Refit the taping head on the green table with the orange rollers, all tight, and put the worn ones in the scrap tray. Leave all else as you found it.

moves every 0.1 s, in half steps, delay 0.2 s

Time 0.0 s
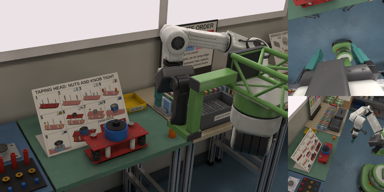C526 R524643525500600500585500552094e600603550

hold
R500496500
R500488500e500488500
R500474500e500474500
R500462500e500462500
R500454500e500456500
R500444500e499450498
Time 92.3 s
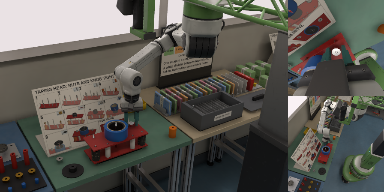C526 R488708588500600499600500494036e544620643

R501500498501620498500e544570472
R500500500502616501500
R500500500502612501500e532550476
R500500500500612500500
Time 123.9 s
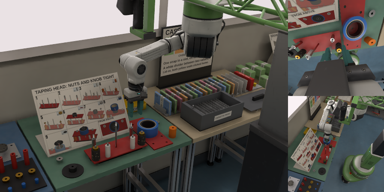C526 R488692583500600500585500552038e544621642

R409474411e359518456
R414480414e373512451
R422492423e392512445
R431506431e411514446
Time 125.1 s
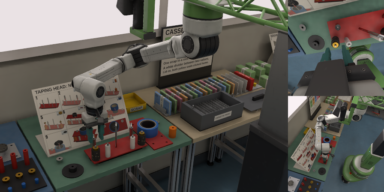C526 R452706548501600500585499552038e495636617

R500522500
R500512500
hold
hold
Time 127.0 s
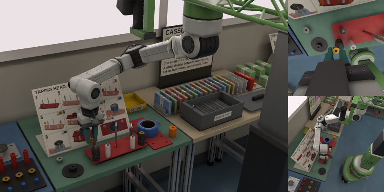C526 R444707550500600500585500552023e492635614

R437578516e484534457
R459570510
R479552505
R493534503
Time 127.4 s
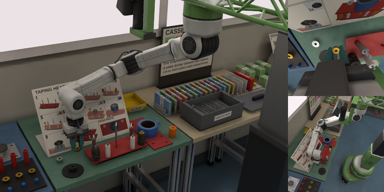C526 R429722554501600499585500552023e488641606

R499518502
R501510498500500500515
hold
hold
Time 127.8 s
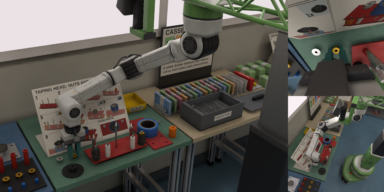C526 R427729554500600500585500552023e488643604

hold
hold
hold
R500500500
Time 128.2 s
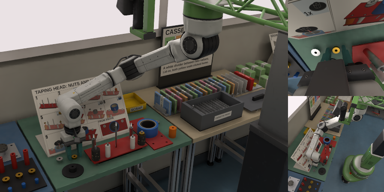C526 R427729554500600500585500552038e488643603

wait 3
R502488501
R503474500500498500512
R506454499500496500500
R512440496500490500500
R536428491500472500500
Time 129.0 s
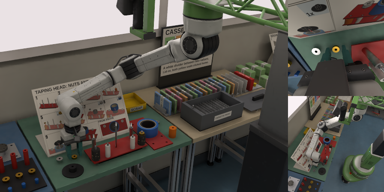C526 R428726554500600500585500553038e488640605

R560424484500454500500
R578426480500440500500e517464542
R582436477501436498500
R573458481501444498500
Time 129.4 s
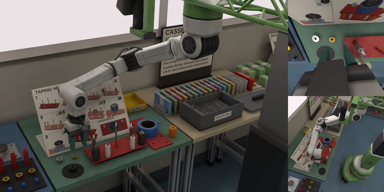C526 R437711552499600499570501572050e490633614

R555482485501456498500
R535514488500472500500
R519538494498486499500
R508556499
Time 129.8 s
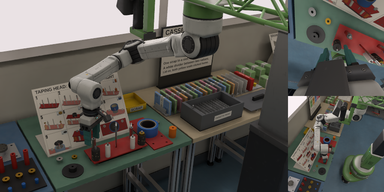C526 R450704548499600500539500592050e492629617

R502560501e508534489
R501546498500500500500e505528489
R500530500502500501460e503518492
R500516500500500500460
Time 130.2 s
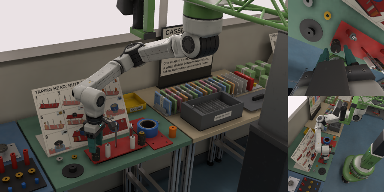C526 R452715548500600499536500593050e493635616

R500508500500500500460
R500502500
R500500500500500500460
R500500500500500500490
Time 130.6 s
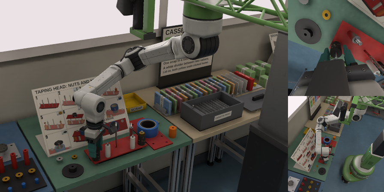C526 R452718548500600500536500593037e494636615

R500500500500500500490
R500500500500500500490
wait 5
R500486500
R500470500
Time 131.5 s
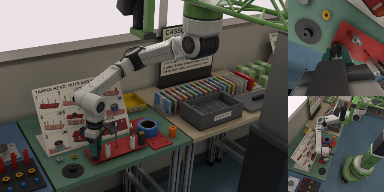C526 R452718548500600500536500593034e494636615

R500454500
R501446498
R500440500
R500438500
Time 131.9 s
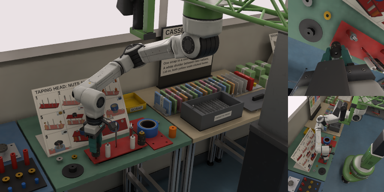C526 R452710548500600500536500593034e493631617

R502436501e497472510
R503434502e499474512
R507438507
R516444512500502500500
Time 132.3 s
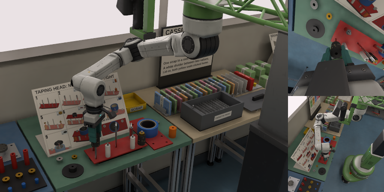C526 R452697548500600500536500593034e492625619

R528450522500506500500
R540458533500508500500
R551468546500508500500
R561474553501510498500
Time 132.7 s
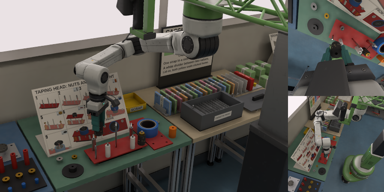C526 R457686552499600500539500592034e496619625

R570484564501512498500e587490554
R576492573500514500500e607494554
R579498583500516500500e624490554
R580504588501516498500e635484549
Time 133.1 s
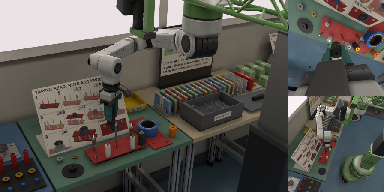C526 R471683566499600500547500589034e514616636

R574510592501516498500
R567516596500516500500
R557520599500516500500
R550522602500518500500e626482502
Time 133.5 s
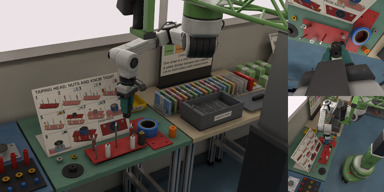C526 R487685585499600500557500582034e543613644

R539524604501518498500e608486496
R530524607501516498500e590492490
R520526610500516500500e570492488
R512526611500516500500e551494490
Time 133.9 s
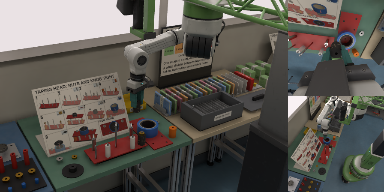C526 R495690606500600500566500575034e566610644

R502526614500516500500e530502492
R494526616500516500500
R487526618502518501500
R481526619502518501500
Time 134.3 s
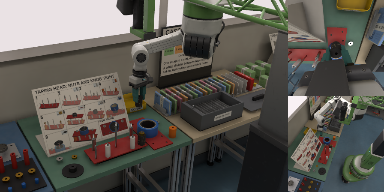C526 R496695630500600499575500567034e573610642

R476530620502516501500
R473534618502514501500
R474542602502512501500
R478546580501510498500
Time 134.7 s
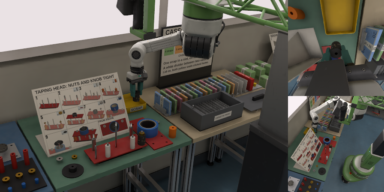C526 R492702656500600499582501557034e568613643

R485542548503508500500
R491534523502504501500
R498520506
R497506500
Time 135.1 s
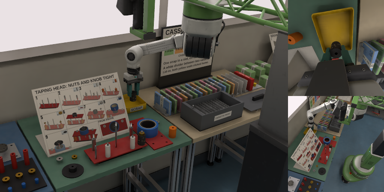C526 R489711667500600500585500552034e561619642

hold
hold
hold
hold
